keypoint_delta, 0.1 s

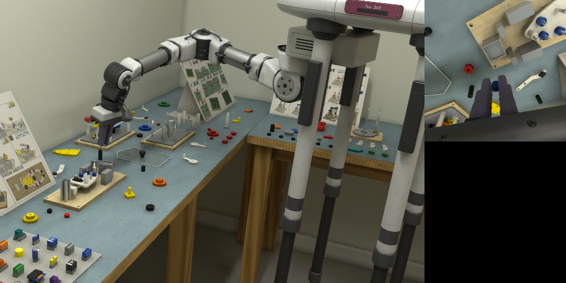R -291 547 1454, -20 97 12, -53 0 -84, 12. Base. Camera 661, 3 34 94, 100 -9 0

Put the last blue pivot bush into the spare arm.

R498501436496500493506500513 B500500500
